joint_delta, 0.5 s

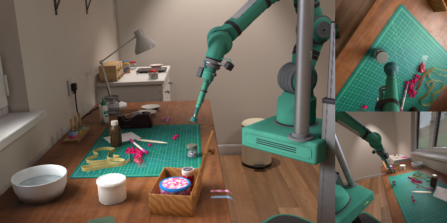R joints -66 -21 31 118 -7 35 54, 235 407 141, 13 34 -93, -5 94 34, 40. Torso joints 455. Camera -751 1371 535, 74 -63 -25, -66 -75 -5

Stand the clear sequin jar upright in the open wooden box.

R521514511502485498518500
